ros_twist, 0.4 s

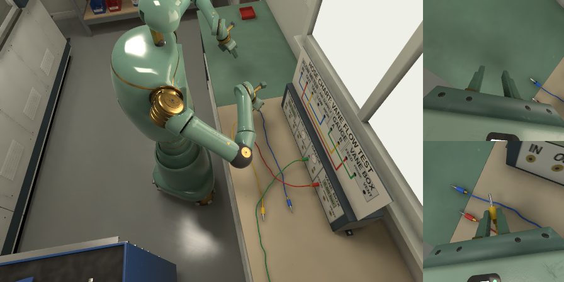R 465 -51 894, 40 30 -87, 60 -80 0, 14. L 413 282 969, 38 18 -91, 42 -91 0, 38. Base. Camera 200 -803 1813, 1 54 -84, 99 -14 -8

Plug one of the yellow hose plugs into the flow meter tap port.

right_twist: {linear: {x: 0.077, y: -0.157, z: 0.004}, angular: {x: 0.00, y: -0.02, z: -0.69}}
right_gripper: {position: 0.000}
left_twist: {linear: {x: 0.000, y: 0.000, z: 0.000}, angular: {x: 0.00, y: 0.00, z: 0.00}}
left_gripper: {position: 0.038}
cmd_vel: {linear: {x: 0.000, y: 0.000}, angular: {z: 0.000}}
